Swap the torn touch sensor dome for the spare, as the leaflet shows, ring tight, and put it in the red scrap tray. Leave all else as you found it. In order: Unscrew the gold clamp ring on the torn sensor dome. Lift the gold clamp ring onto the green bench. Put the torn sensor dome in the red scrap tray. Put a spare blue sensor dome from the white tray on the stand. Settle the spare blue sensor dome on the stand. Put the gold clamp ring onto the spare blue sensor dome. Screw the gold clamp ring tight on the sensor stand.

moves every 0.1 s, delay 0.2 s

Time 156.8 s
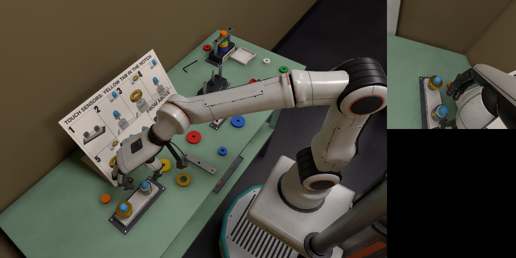C555 R450698342500600499403500474057t521528677i534606678m509606678r486557594l470556584e581607350

R501499500
hold
R502499501t500497500i500503500m500503500
R505498502500499500500
R510497504500498500500
R516496506500496500500
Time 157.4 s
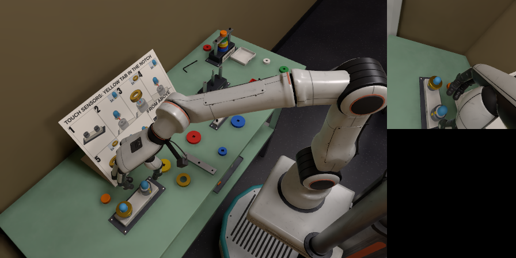C555 R451697342500600499404500473060t521526677i534607678m509607678r486557594l470556584e581607350

R521497508500495500500
R526499510500494500500
R529501511499493500500
R531504512499492499500
R531507512500492499500
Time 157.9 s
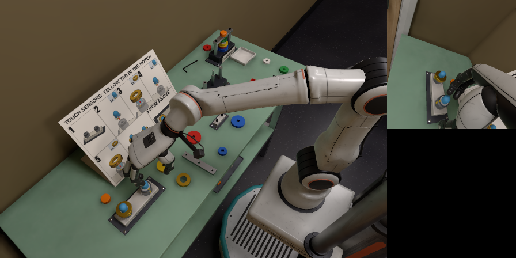C555 R461696346499600500407499464062t521525677i534608678m509609678r486557594l470556584e589607350

R529512512500492499500
R527516511500492499500
R524521510500492499500
R520524508500493498500
R514524505500494498500
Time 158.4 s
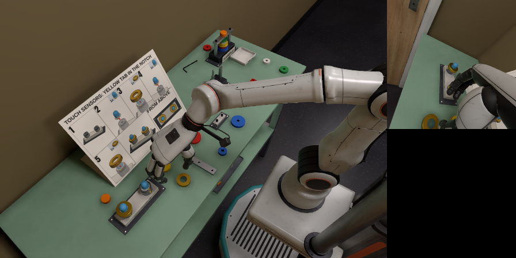C555 R476702352499600499413499451062t521525677i534608678m509609678r486557594l470556584e599607348

R508521503500495499500
R504516502500496499500
R502512501500497499500
R501507501
hold
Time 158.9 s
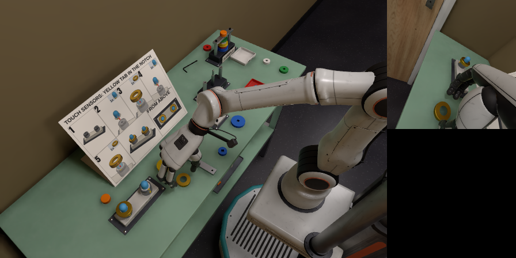C555 R481713354500600499418500442062t521525677i534608678m509609678r486557594l470556584e596607348

hold
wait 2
R500500500
R500501500
R501502501
R501503501
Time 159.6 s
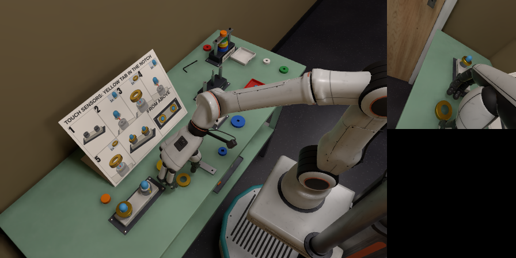C555 R481715354501600499419500442062t521525677i534608678m509609678r486557594l470556584e594607348

R501503500
R500503500
R500503501
R500504501
R501504500501500501500
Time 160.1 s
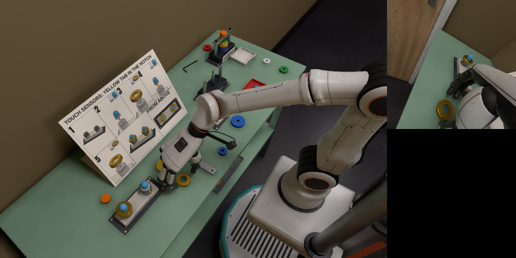C555 R481717354501600499419500442062t521525677i534608678m509609678r486557594l470556584e594607349

R501503500
R501502500
R500503501
R500504501
R501504501
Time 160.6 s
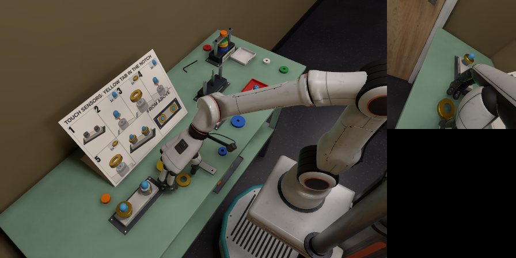C555 R481719354500600500419500442062t521525677i534608678m509609678r486557594l470556584e593607349

hold
R501502500
hold
R501499500
hold
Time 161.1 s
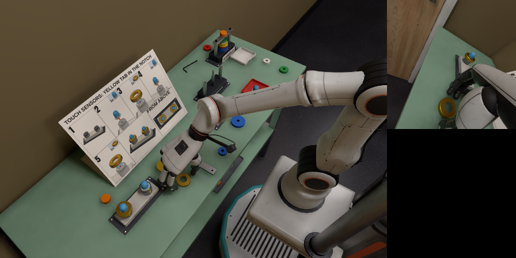C555 R481720354500600500419500442063t521525677i534608678m509609678r486557594l470556584e592607349

hold
R500500501
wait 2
Rt500502500m500499500
Rt500506500i500496500m500495500
hold
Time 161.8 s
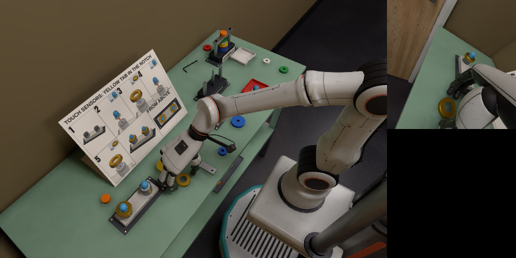C555 R481720354500600500419500442063t521525677i534608678m509609678r486557594l470556584e592607349

Rt500505500i500496500m500495500
Rt500505500i500496500m500495500
Ri500496500m500495500
Rt500505500i500496500m500495500
Rt500505500i500496500m500495500
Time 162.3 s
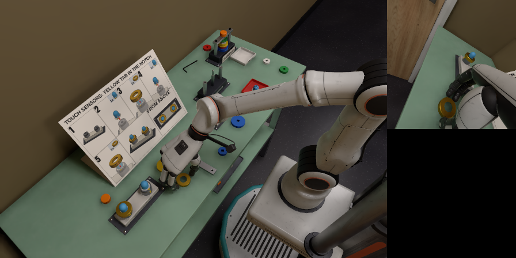C555 R481720354500600500419500442049t522531677i534602678m509601678r486557594l470556584e592607349

Rt500506499i500496500m500499500
Rt500502499i500501500
Rt500508499i500499500m500497499r500500499l500500499
Rt501513498i499495499m499493498r500500496l500500496
Rt501516496i499492498m499491497l501500496
Rr500500496l501501496
Rt501516497i499492499r500500496l501501496
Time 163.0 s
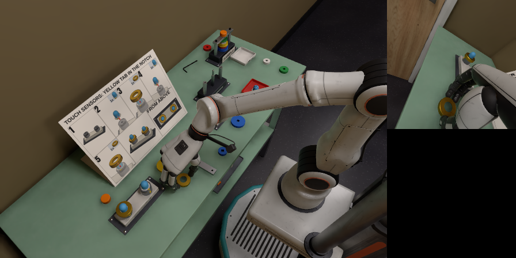C555 R481720354500600500419500442042t522535677i534599678m509597678r486557591l470556582e592607349

Rr500500496
Rr499501496l500501497
Rr499501496l500501497
hold
Rr500501497l500501497
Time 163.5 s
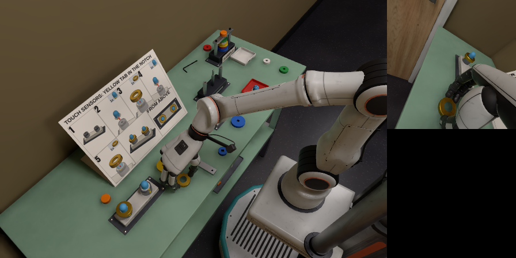C555 R481720354500600500419500442041t522535677i534598678m508597678r486557585l470557577e592607349

hold
Rt500515496r500502498l500501498
R501497500500499500500
R501494500500497500500r499502499
R500488501500495500500
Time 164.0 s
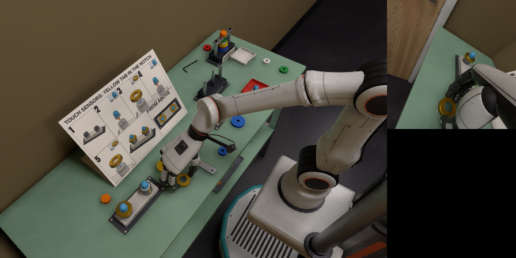C555 R481720354500600500419500442041t522535677i534598678m508597678r486559581l469559573e592607349

R499484501499494500500
R498479500499493500500
R498476499500491500500
R495473498500489500500
R493472497500489499500
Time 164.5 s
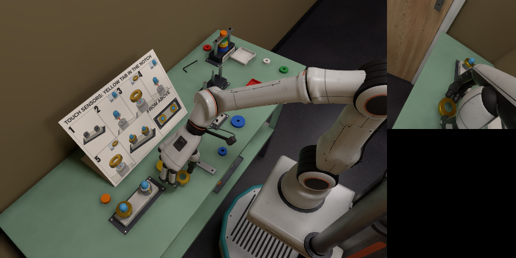C555 R480712354500600500426500433041t521535676i534598678m508597678r485560580l469559572e592607349

R490474496500489499500
R487476495500489499500
R484480494499489499500
R480482493499489500500
R478486492499489500500
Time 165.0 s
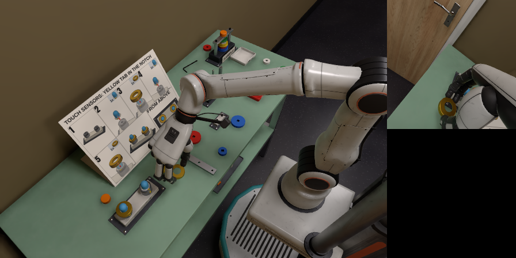C555 R476700352500600500440500420041t521535676i534598678m508597678r485560580l469559572e587607351

R477489491500490500500
R476493492500490500500
R476495491499490500500
R476499491499490500500
R476502490499489500500
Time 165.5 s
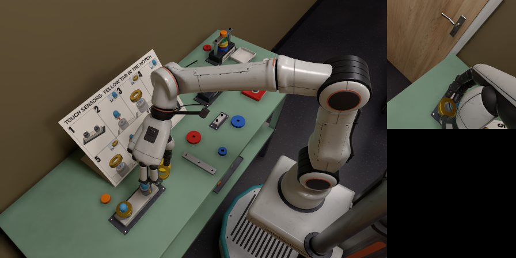C555 R462693347501600500459501409041t521535676i534598678m508597678r485560580l469559572e568610355

R478505491500490501500
R483507493500492501500
R490508496500494501500
R495508499499496501500
R499505500499498500500
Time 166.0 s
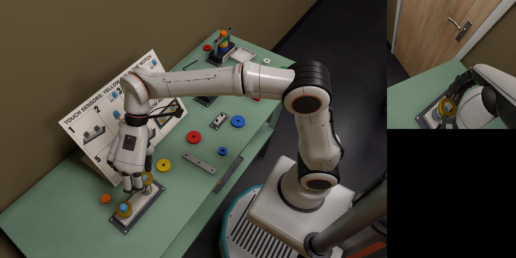C555 R451695342501600500475501403041t521535676i534598678m508597678r485560580l469559572e555614356

R501501500
R502499500500500501500
hold
hold
R501500500
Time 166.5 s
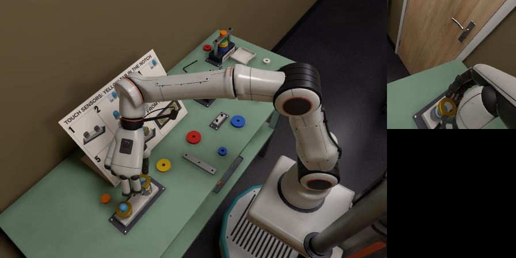C555 R449697342501600500479500402041t521535676i534598678m508597678r485560580l469559572e552615357

R501501500t501515497i499492498m501492498r500501499
R501501501
R501502501
R502503501
R502504500
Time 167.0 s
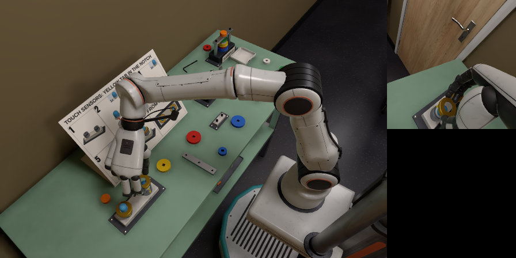C555 R449698342500600500479500402041t521535677i534598678m509597678r486561580l469559572e552615357

R501504500
R501504500
R502504501
R502504501
R502504500
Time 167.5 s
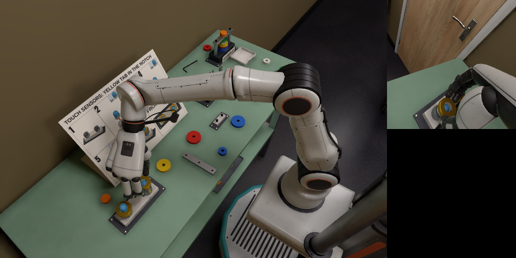C555 R449701342501600500479500402041t521535677i534598678m509597678r486561580l469559572e552616357

R502504500
R501502500
R501501501
hold
hold
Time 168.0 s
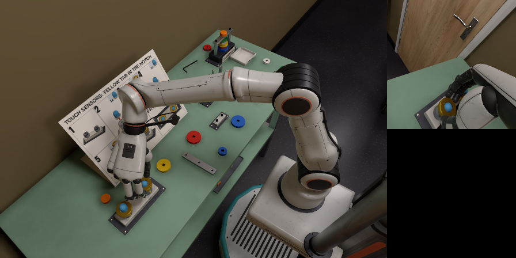C555 R449703342500600500479500402041t521535677i534598678m509597678r486561580l469559572e551616357

R501499500
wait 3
Rt502515497i498492498
hold
R502500500
hold
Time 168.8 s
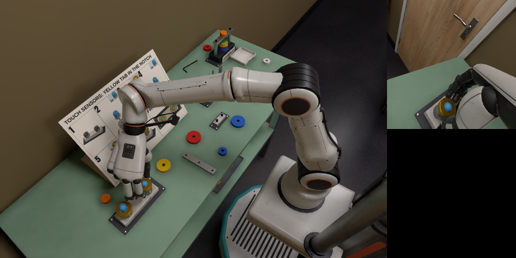C555 R449704342500600500479500402041t522535677i533598678m509597678r486561580l469559572e551616357

R501500500
R501501501
hold
R502501501
R501501500
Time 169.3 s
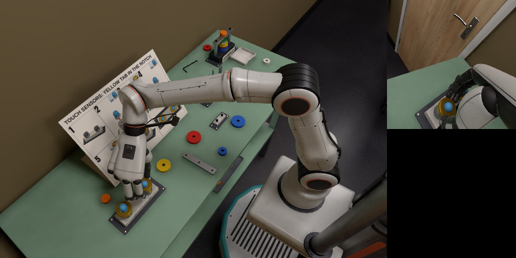C555 R449705342500600500479500402041t522535677i533598678m509596678r486561580l469559572e551616357

R501501500
R501501500
R502501500
R502501500
R501501500
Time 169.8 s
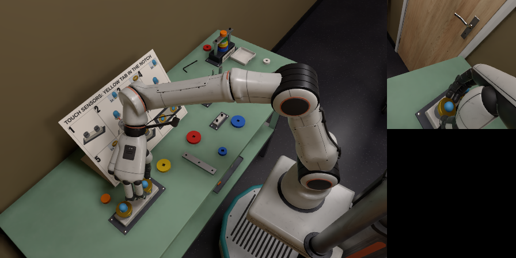C555 R449706342500600500479500402041t522535677i533598678m509596678r486561580l469559572e551616357

R501501500
R501501500
R501501500
R502502500
R501499500
hold
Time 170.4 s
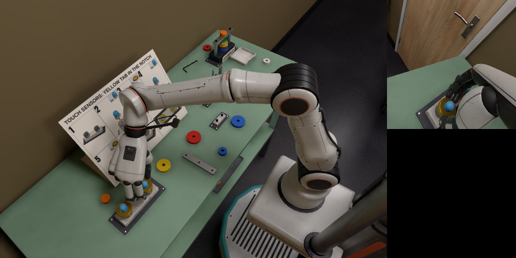C555 R449707342500600500479500402041t522534677i533598678m509596678r486561580l469559572e551616357

hold
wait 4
R502500500500503500500
R502500500500506500500t500516497
R501500500500510500500
R501500500500513500500
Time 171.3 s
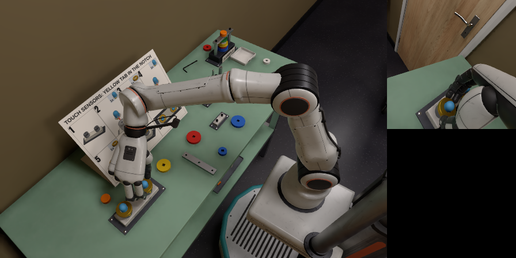C555 R449707342501600500477500403041t522534677i533597678m509596678r486561580l469559572e551616357

R502500500500515501500
R502500501500515501500
R502500501500515501500
R501500500500515500500
R502500500500515500500
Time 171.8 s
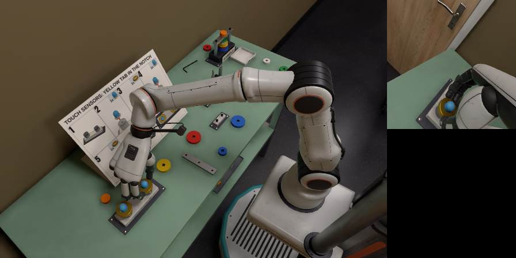C555 R450707342501600500455500411041t520534677i533597678m509596678r486561580l469559572e558613356

R502500500500515501500
R502500500501515501500
R502500500501515501500
R502501501500515501500
R502500501500515501500
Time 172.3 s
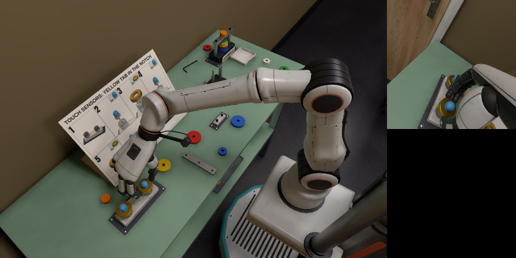C555 R450707342501600499432500427041t520534677i533597678m509596678r486561580l469559572e566610354

R502500501500515500500t503516497i499493498m499493498
R502501500501515500500
R502500500501515500500
R502500500500515501500
R502500501500515501500
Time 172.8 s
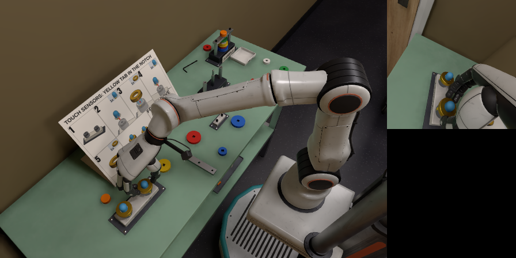C555 R450707342501600499414500449041t521535677i533598677m509596678r486561580l469559572e573608352

R502501501501515500500
R502501500501515500500
R502500500501514500500
R502500500500512500500
R502501500500509500500
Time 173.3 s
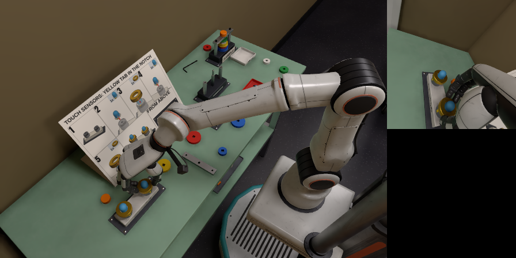C555 R450707342500600499402500478041t521535677i533598677m508596678r486561580l469559572e579607350

R502501500501505500500
hold
hold
R502501501500500500500
hold
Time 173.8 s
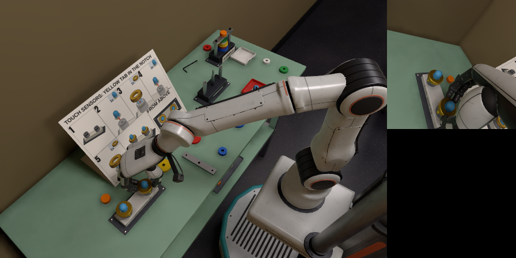C555 R450707342500600499401500490041t521535677i533598677m508597678r486561580l469559572e580607350

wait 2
R502501500500504500500
R502501500500510500500
R502501500500517499500
R502501500500523499500
R502501500501526500500
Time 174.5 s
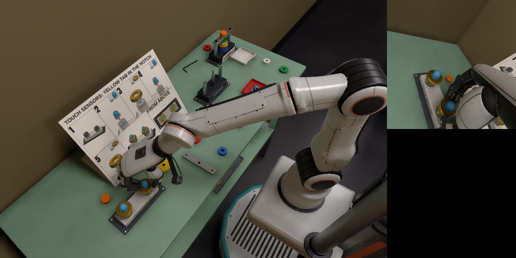C555 R450707342499600499400499497041t521535677i533598677m508597678r486561580l469559572e581607350

R502501500501527500500
R502502500501526499500
R502501500501526499500
R502501500501527499500
R501502500501527499500
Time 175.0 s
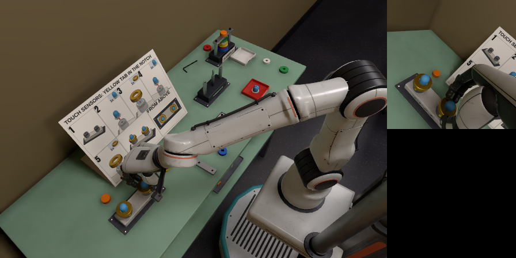C555 R451707342499600498411500546041t521536677i533599677m508597678r486561580l469559572e578608348

R501501500501526499500
R502501500501526499500
R501502501500526499500
R501502500500527499500
R501501500501527499500
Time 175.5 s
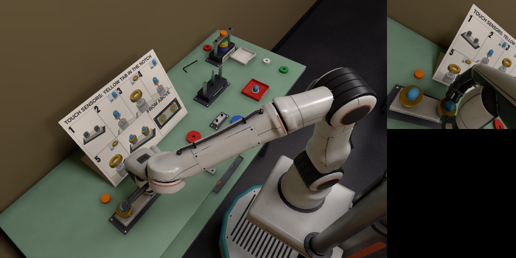C555 R451707342499600499440500580041t522535677i533599677m508597678r486561580l469559572e570609344

R501501500501526499500
R501502500500526499500
R501501501500527499500
R501501501500527498500
R501502501500526498500
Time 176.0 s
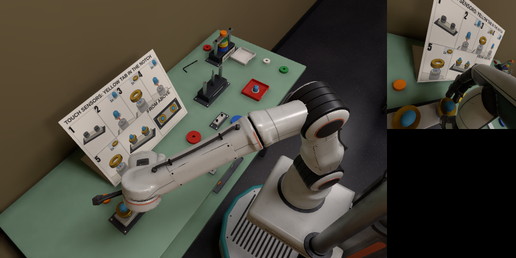C555 R451707342498600500485500599041t522535677i533598677m508597678r486561580l469559572e556614339

R501502501500526499500
R501501500500526499500
R502501500499522499500
R502502501499517499500
R502501501500510499500t500515497
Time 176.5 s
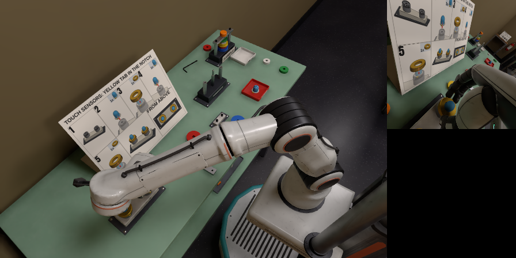C555 R451707341499600500534500594041t522535677i533598677m508596678r486561580l469559572e542622336

hold
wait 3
R501500500500500500500
R502500500
hold
R502499500
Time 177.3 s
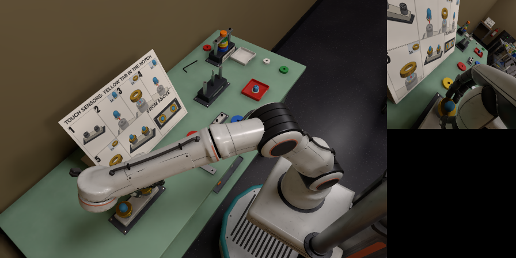C555 R451707341499600500549500587041t522535677i533598677m508596678r486561580l469559572e537625336

hold
R502498500
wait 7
Rt500508499i500496500m500496499
Rt500499500i500499500m500499500
Ri500501500m500501500
Rt500499500i500502500m500502500
Rt500499500i500502500m500502500
Rt500498500i500503500m500503500
Rt500492500i500508500m500509500r500497504l501498505
Rt500494499r500496505l500498505
Ri500503500r500498508l501498508
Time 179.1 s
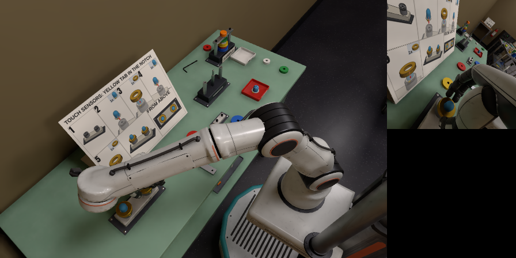C555 R451707341499600500549500587049t522531677i534602678m509600678r486561580l469559572e538625336

Ri500499500r500499505
Rl501499506
Rr500500503
Rr500500503
Rr500500503
